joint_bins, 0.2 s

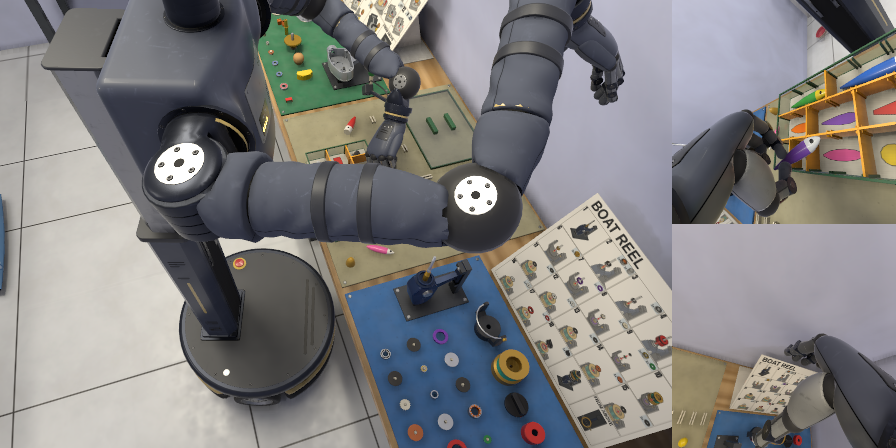R joints 101 16 -73 85 -115 97 -115, 593 -9 1282, 0 0 -100, 100 0 0, 96, tips 15 -12 123, 21 106 124, 4 106 125, -13 107 122, -28 104 102. L joints 31 52 -61 105 94 -62 -104, 374 151 858, 23 -23 -95, 65 76 -2, 0, tips 18 -35 106, 19 -55 108, 7 -45 63, -10 -43 56, -22 -42 51. Torso joints 796. Base. Camera 229 -564 1764, 2 53 -85, 100 0 3

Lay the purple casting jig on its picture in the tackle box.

128 128 128 128 128 128 128 255 128 128 128 128 128 128 128 128 128 128 128 128 128 128 128 129 127 121 134 131 103 89 0 128 128 128 128 128 128 128 128 128 128 128 128 128 128 128 128 128 128 128
